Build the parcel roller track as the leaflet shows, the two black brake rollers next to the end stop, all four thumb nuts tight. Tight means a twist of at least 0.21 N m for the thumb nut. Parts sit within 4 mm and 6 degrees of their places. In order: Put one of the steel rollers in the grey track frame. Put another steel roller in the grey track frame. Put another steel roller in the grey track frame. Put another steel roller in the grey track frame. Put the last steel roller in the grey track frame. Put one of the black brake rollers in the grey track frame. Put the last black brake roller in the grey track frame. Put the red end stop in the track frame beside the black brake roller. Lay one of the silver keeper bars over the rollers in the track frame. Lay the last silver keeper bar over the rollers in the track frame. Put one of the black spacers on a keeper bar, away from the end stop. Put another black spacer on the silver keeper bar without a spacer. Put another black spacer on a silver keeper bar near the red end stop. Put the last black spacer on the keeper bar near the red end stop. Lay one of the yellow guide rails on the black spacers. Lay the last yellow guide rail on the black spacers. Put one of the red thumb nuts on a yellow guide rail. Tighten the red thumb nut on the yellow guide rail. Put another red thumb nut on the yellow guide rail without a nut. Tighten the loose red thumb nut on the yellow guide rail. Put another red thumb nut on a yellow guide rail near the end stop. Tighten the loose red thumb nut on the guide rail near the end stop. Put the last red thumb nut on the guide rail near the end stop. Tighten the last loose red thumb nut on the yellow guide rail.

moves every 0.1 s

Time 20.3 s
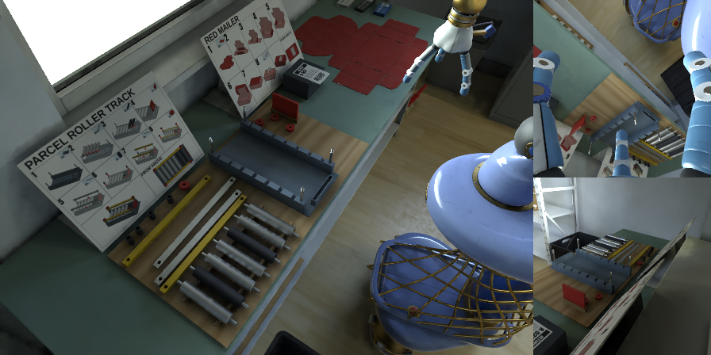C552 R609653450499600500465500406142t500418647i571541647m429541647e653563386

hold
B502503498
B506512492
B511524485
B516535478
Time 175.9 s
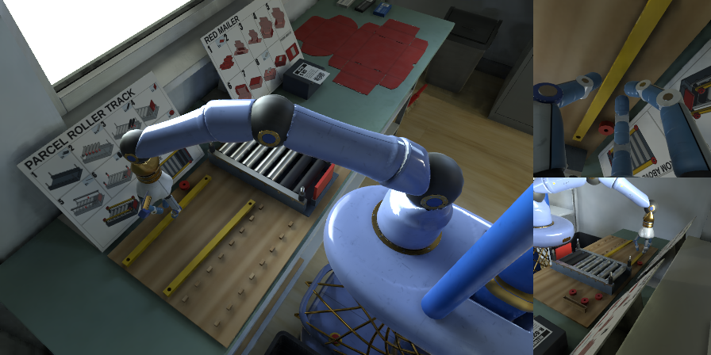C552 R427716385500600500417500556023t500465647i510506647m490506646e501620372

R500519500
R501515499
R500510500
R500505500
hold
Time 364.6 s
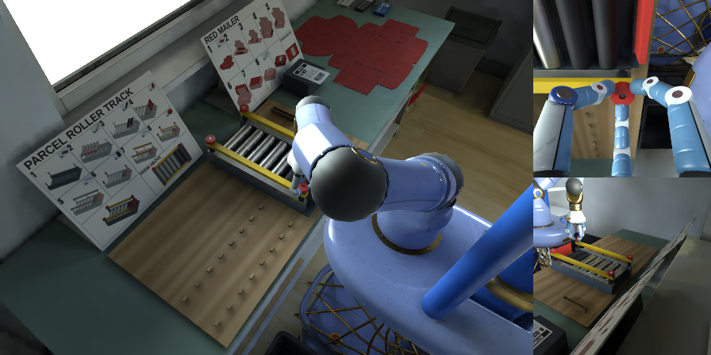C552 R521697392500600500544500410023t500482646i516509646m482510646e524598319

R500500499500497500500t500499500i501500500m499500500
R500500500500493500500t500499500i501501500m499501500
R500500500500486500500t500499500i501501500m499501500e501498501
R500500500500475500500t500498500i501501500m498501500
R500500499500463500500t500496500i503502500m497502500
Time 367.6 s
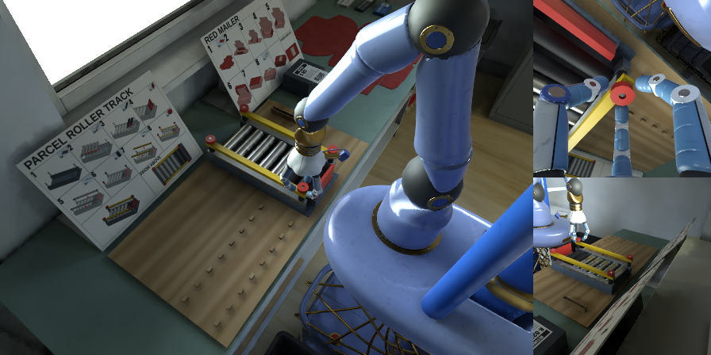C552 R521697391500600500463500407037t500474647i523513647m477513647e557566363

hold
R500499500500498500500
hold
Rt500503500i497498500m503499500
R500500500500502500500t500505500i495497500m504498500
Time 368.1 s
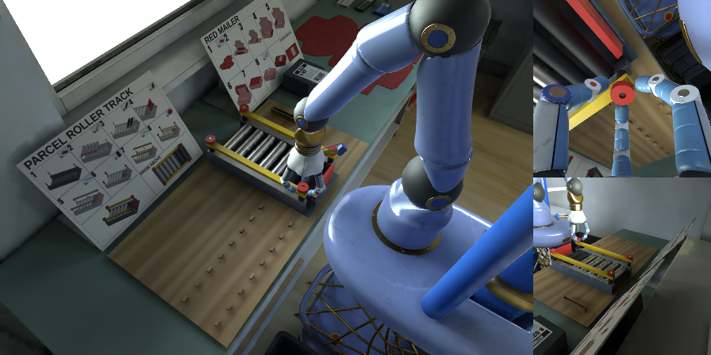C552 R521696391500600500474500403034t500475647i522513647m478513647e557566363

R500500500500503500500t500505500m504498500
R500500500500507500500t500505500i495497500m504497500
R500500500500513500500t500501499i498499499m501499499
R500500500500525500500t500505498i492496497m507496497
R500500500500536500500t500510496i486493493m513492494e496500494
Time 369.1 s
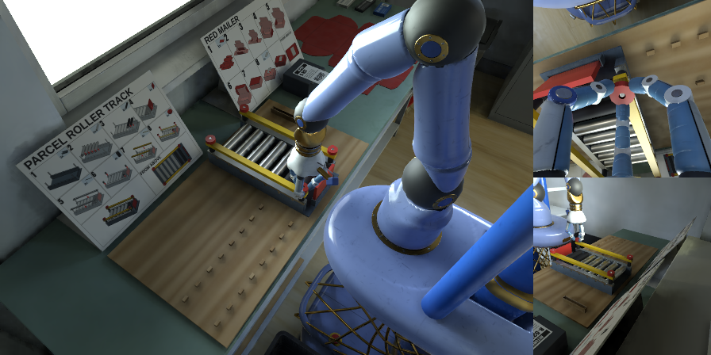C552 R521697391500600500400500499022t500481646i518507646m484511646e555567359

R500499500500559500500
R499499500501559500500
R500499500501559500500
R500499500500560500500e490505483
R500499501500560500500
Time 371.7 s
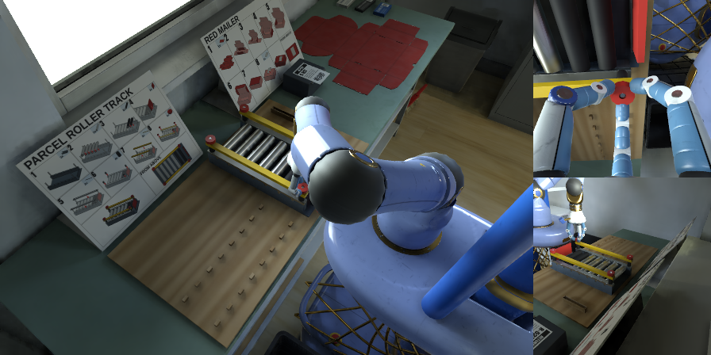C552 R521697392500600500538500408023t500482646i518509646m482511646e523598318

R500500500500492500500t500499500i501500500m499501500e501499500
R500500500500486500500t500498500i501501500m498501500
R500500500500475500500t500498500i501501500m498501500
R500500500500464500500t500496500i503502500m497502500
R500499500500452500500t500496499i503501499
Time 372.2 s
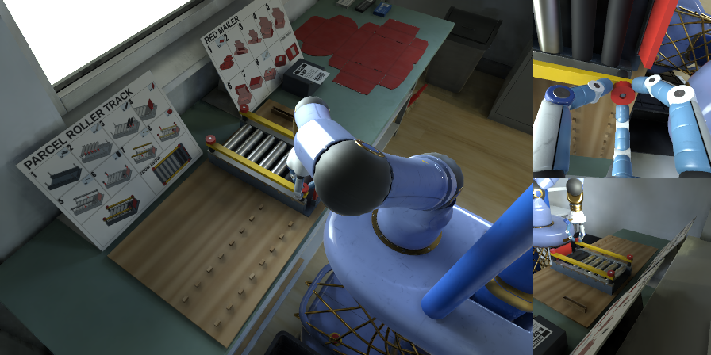C552 R521697392500600500568500427030t500478646i520511647m479513646e526595320

R500499499500445500500t500497500i503502500e514478514
R500500500499441500500t500498500m499500500
R500500500500441500500t500498501m499500500
R500499500500441501500i501501500
R500499499500441501500e519479521
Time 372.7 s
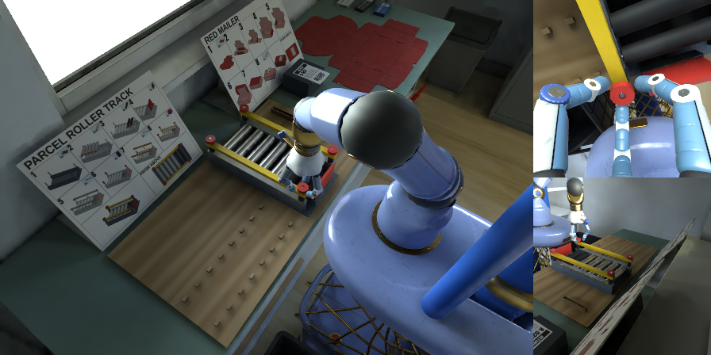C552 R521697391500600500597500523036t500474646i523512646m477513646e534582330

R500500500500440500500
R500500500500440500500
R500499500499441500500
R500499500499441500500
R500500500500441500500
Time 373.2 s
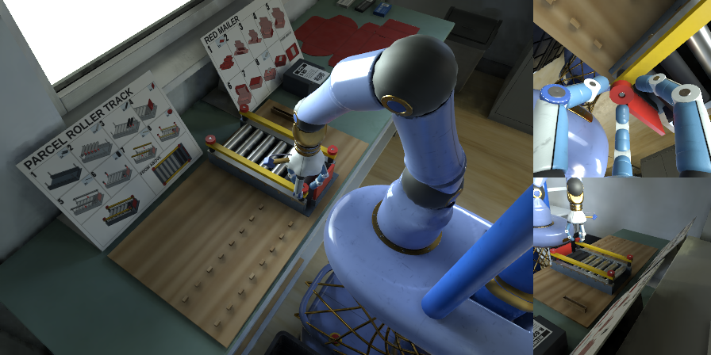C552 R521697391500600500524500597037t500474646i523513646m477514646e544572343

R500500500500441501500e515490521
R501500500500441500500
R501500500500441500500
R500499500499441500500
R500499500499441500500
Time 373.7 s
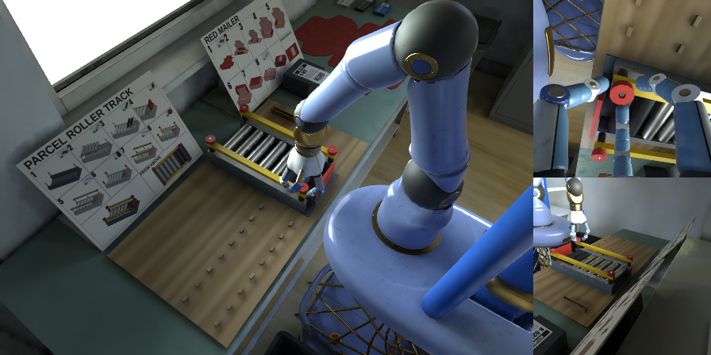C552 R521697391500600500425500567037t500474646i523513646m477514646e551568354

R500500500499441500500
R500500500500441500500
R500500500500441500500e505499507
R501500500499441500500
R500500500499441500500
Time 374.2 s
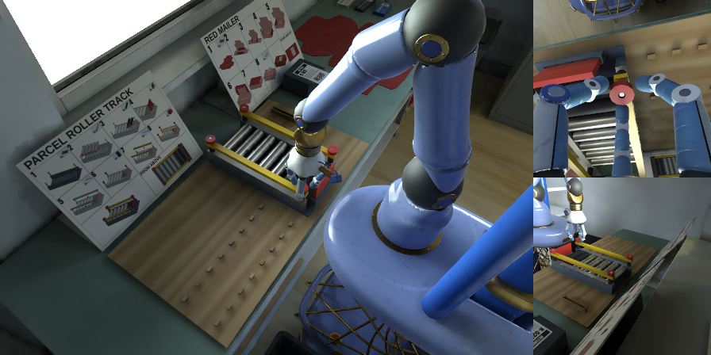C552 R521697391500600500406500465037t500474646i523513646m477514646e555567360

R500500501500441500500
R500500500500441500500
R500499500500445500500
R500499500500465500500
R500500500500487500500
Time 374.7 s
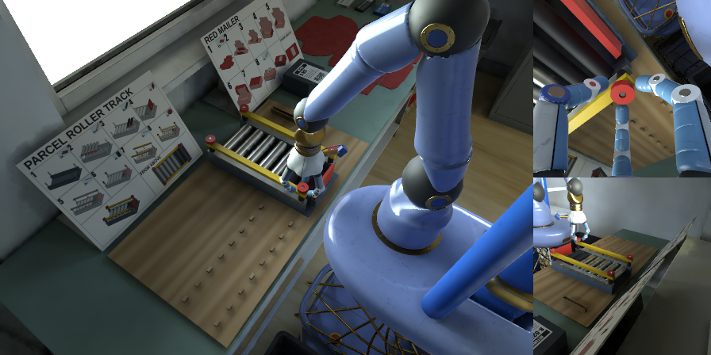C552 R521697391500600500474500403037t500474646i523513646m477514646e557566363

hold
hold
R501500500500502500500t500502500i498499500m502499500
R501500500500503500500t500505500i496498500m504498500
R500500500500507500500
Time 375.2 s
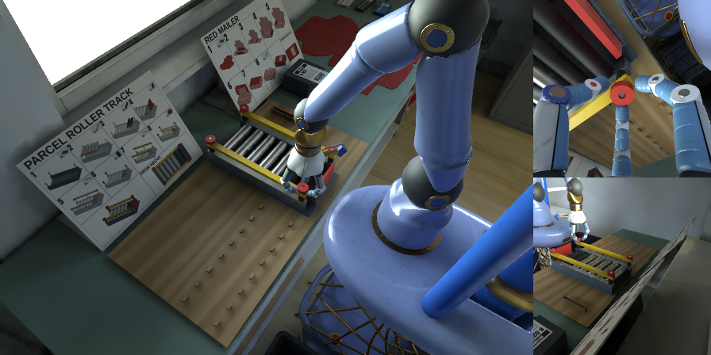C552 R521697391500600500474500404034t500476646i522512646m479513646e557566363

R500500500500513500500t500505500i496498500m504497500
R500500500500525500500t500504500i496498500m504497500e497501495
R500500500500536500500t500501500i499500500m500499500
R500500500500545500500t500507496i490495495m509494495
R500500500500551500500t500514493i481490490m518489490
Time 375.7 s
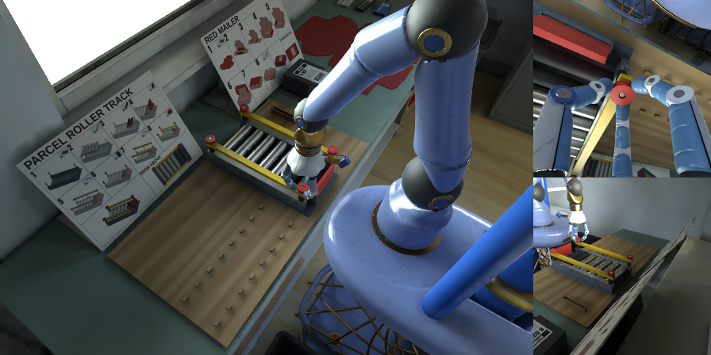C552 R521697391500600500429500429026t500480646i519510646m482511646e556567361

R500500500500554500500t500516492i479489488m520487488
R500499500501554500500t500516492i479489488m520487488e495501491
R500499500501554500500
R500499499500555500500m518486488
R500499500500555500500
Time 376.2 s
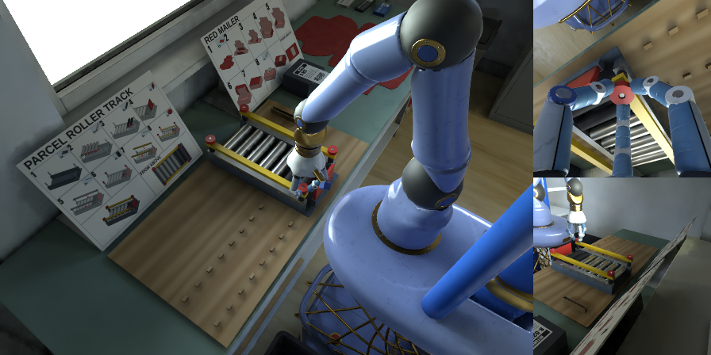C552 R521697391500600500402500521023t500481646i517509646m484511646e553567357

R500499500500554500500e492503487
R500499500500554500500
R500499500500554500500
R500499500500554500500
R500499500501554499500e489507480
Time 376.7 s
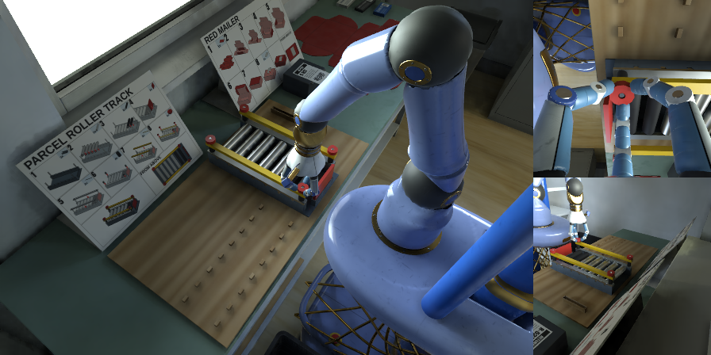C552 R521697391500600500464500593023t500481646i517509646m484511646e548569351

R500499500501554499500
R500499500500554500500e486511477
R500499500500554500500i481489489m518486489
R500499500501554500500
R500499500501554500500
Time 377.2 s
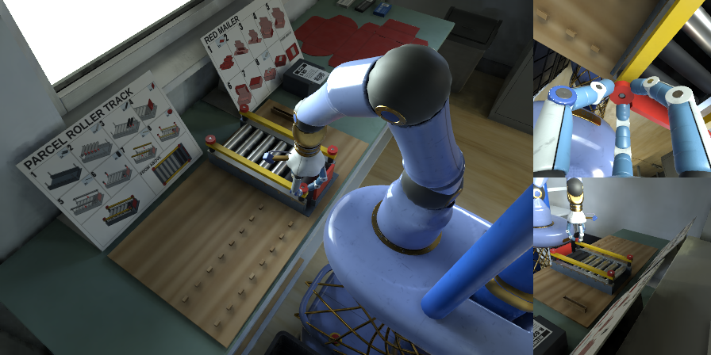C552 R521697391500600500559500581023t500481646i517510646m484511646e541575338

R500499500500555500500
R500499500500555500500
R500499500500550499500
R500499500500532499500
R500499500500512500500t500515493i482489489m517485489
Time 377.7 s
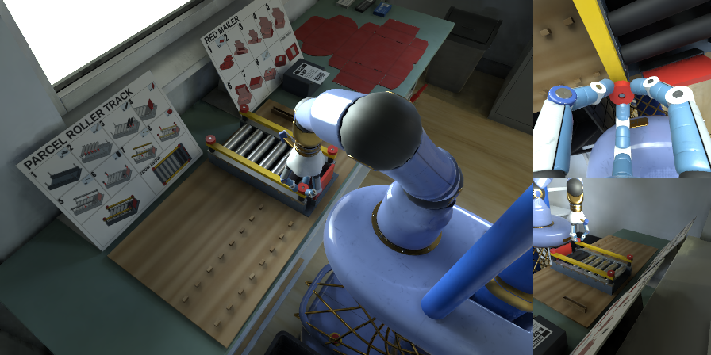C552 R521697391501600500600499507023t500481646i517510646m484511646e533584328

R500499500
hold
Rt500511495i486492493m513489492
R500499500500499500500t500504499i495497498m504496498
R500499500500497500500t500499500i501500500m499500500
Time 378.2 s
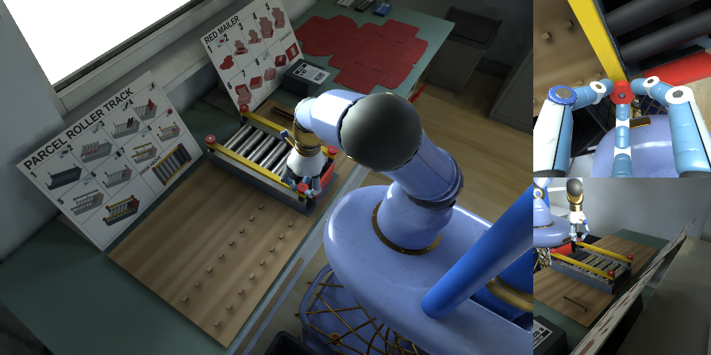C552 R521697391500600500600500506024t500480646i517510646m483511646e533584328

R500500500500492500500t500499500i501501500m499501500
R500500500500487500500t500498500i501501500m499501500e502497502
R500500500500476500500t500498500i502501500m499501500
R500500500500464500500t500496500i503501500m497502500
R500500500500454500500t500497499i503501499
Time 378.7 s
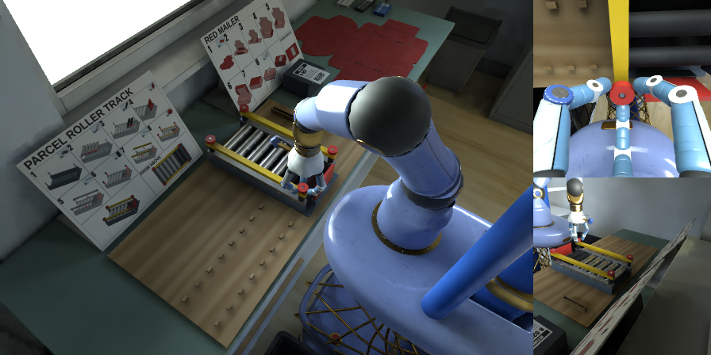C552 R521697391500600500588500548032t500476646i520512646m480513646e536580332

R500499500500449500500t500497500i502501500m497501500
R500499499500446500500i502501500
R500500500499446500500m498500500e516485523
R500500500499446500500
R500499500500446500500t500499500
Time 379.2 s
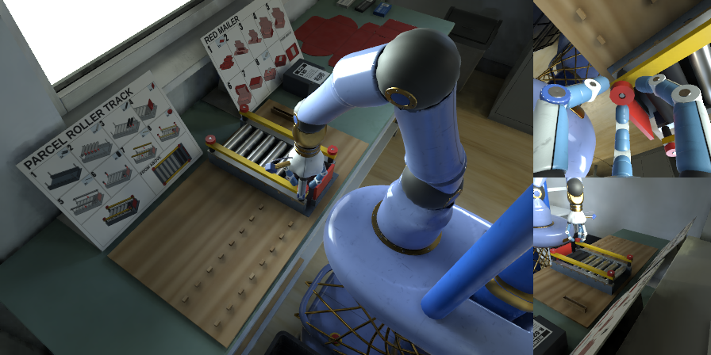C552 R521697391500600500508500600036t500474646i523513646m477513646e544572344

R501499500500445501500e514491519
R501500500499445500500
R500500500499446500500
R500500500500446500500
R500500500500446500500
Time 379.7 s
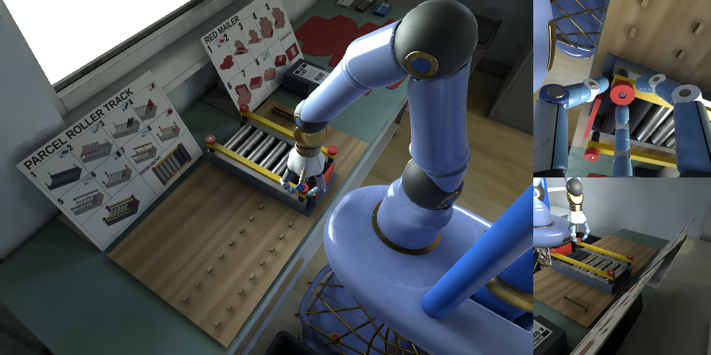C552 R521697391500600500420500560037t500473646i523513646m477513646e551568354

R500500500500446500500
R500499500499446500500
R501499500499446500500
R500500500500446500500
R500500500500446500500e503499505
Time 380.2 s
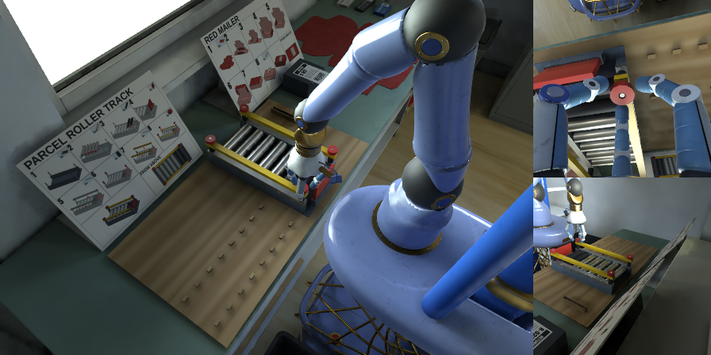C552 R521697391500600500406500466037t500473646i523513646m477513646e555567360

R500500500500445500500
R500500500499445500500
R500500501499446500500
R500500501500450500500
R500499500500468500500
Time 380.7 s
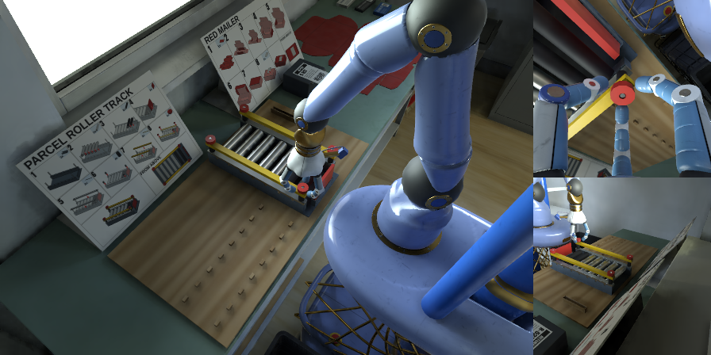C552 R521697391500600500472500404037t500473646i523513646m477513646e556566363

R500499500500487500500
R500500500
hold
R500500500500501500500t500502500i499499500m502499500
R500500500500502500500t500504500i497498500m504498500
R500500500500503500500
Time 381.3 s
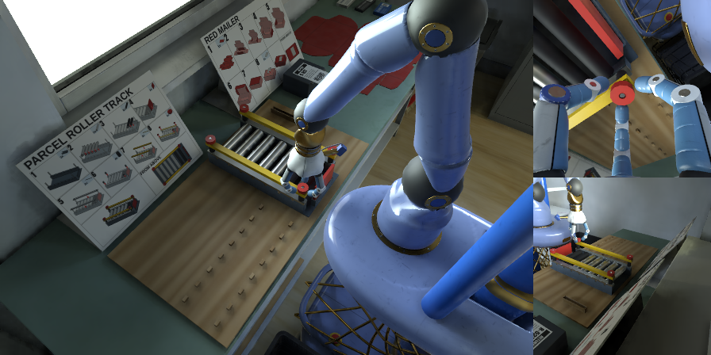C552 R521697391500600500476500403034t500475646i522512646m478513646e557566364

R500500500500507500500t500504500i497498500m504498500
R500500500500513500500t500504500i497498500m504498500
R500500500500525500500t500504500i497498500m504498500
R501500500500536500500t500499500i497498500m500499500e497501494
R501500500500547500500t500508496i489495495m511492494
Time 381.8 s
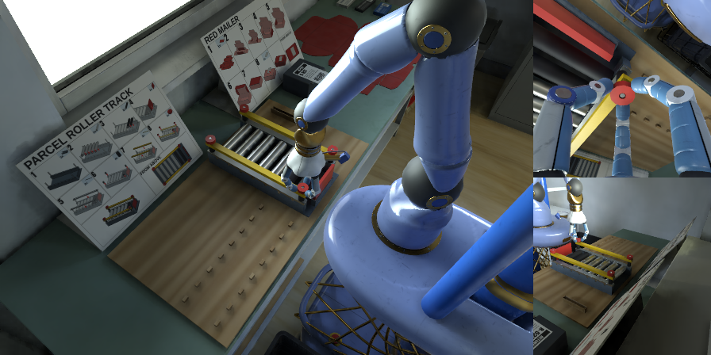C552 R521697391500600500444500417026t500479647i519509646m482512647e556566362

R500500500501555500500t500517492i479490488m522485486
R500500500501558500500t500520490i476488484m525484483
R500499500500559500500t500517492i477489486m523485485
R500499500500559500500t500515492i478490487e493502489
R500499500500559500500i479491488m521485486
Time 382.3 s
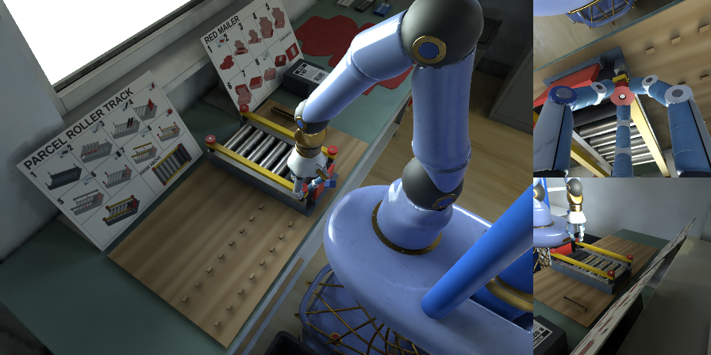C552 R521697391500600500400500507022t500482645i518507645m484512646e553567358

R500499500500559500500t500514493i479492489m520485487
R500499501500559500500
R500499501500559500500e490505483
R500499500500559500500
R500499500500559499500i479493489m519486488
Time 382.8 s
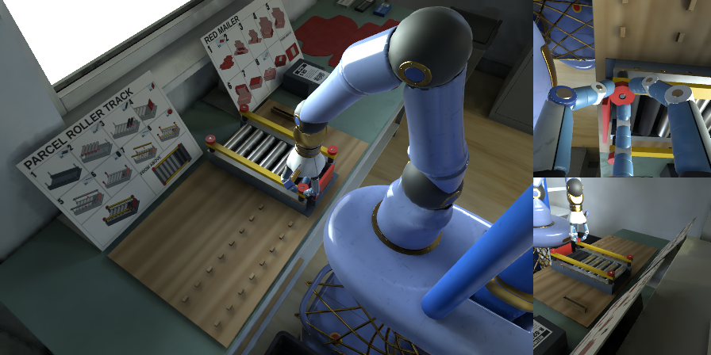C552 R521697391500600500459500591022t500482645i517507645m484512646e548569350

R500499501500559499500
R500499501501559500500
R501499501501559500500i480494490e483513474
R501499500501559500500
R501499500500555499500
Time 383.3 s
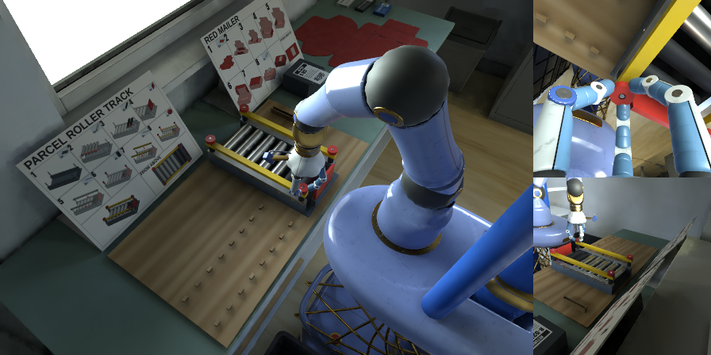C552 R521697391500600500562500579022t500482645i517508645m484511646e540576338

R501499500500535500500
hold
hold
hold
Rt500507497i490497496m510493495
R501500500500497500500t500499500i500499500m501500500
